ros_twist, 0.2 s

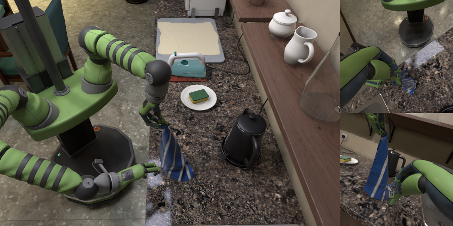R 737 -39 123, 6 55 -83, 49 71 51, 30, tips 14 18 147, 23 64 144, 6 64 144. L 694 93 279, 38 30 -87, 67 56 49, 0, tips 15 -35 146, 23 -49 144, 6 -49 144. Camera 1096 -303 991, -45 47 -76, 72 70 1

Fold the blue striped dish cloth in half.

right_twist: {linear: {x: -0.035, y: 0.001, z: 0.013}, angular: {x: 0.23, y: 0.28, z: -0.54}}
right_gripper: {position: 0.030}
right_thumb: {thumb_x: 0.000, thumb_y: 0.000, thumb_z: 0.000}
right_index: {index_x: 0.000, index_y: 0.000, index_z: 0.000}
right_middle: {middle_x: 0.000, middle_y: 0.000, middle_z: 0.000}
left_twist: {linear: {x: -0.028, y: 0.052, z: 0.097}, angular: {x: -0.14, y: 0.18, z: 0.32}}
left_gripper: {position: 0.000}
left_thumb: {thumb_x: -0.004, thumb_y: -0.010, thumb_z: -0.001}
left_index: {index_x: 0.001, index_y: 0.005, index_z: 0.000}
left_middle: {middle_x: 0.001, middle_y: 0.006, middle_z: 0.000}
